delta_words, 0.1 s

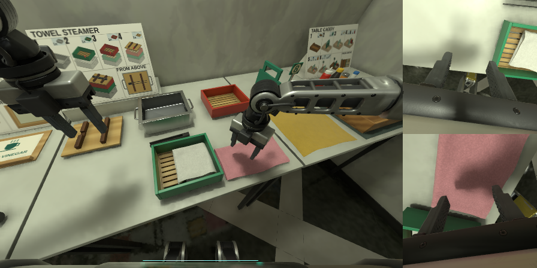R 144 384 267, 0 100 0, 73 0 -68, 68. L -265 225 212, 0 100 0, 98 0 22, 55. Base. Head 0 49. Camera 457, 0 75 66, 100 0 0

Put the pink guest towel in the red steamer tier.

R right 7 up 4 away 5 ccw 9 close 1 L right 0 B500500500
